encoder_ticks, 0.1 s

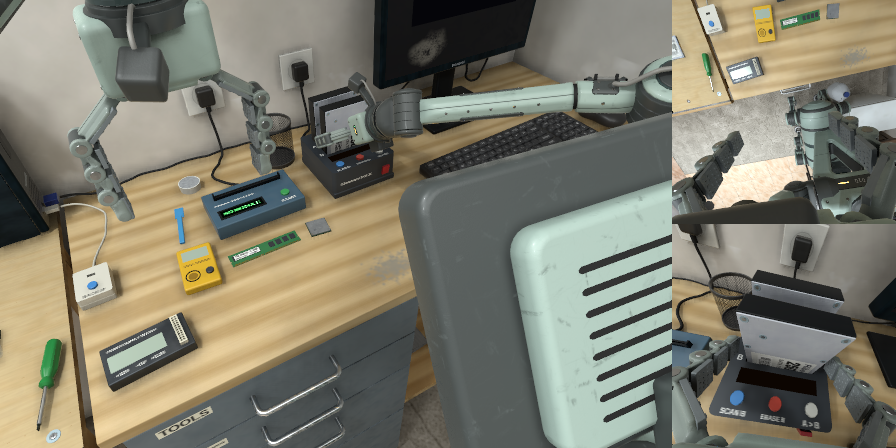R joints 115 35 -118 89 -123 48 -106, 796 -169 96, 82 0 -57, 0 -100 0, 116. L joints 145 38 -102 85 -47 115 -128, 445 184 330, 0 0 -100, 0 -100 0, 116. Torso joints 204. Camera 97 219 579, 66 -33 -68, -48 -88 -4
3352,2443,707,3059,645,2595,843,116,3697,2476,885,3009,1508,3359,592,116,204

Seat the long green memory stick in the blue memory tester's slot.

3376,2468,710,3112,642,2622,856,116,3697,2476,885,3010,1508,3359,592,116,204
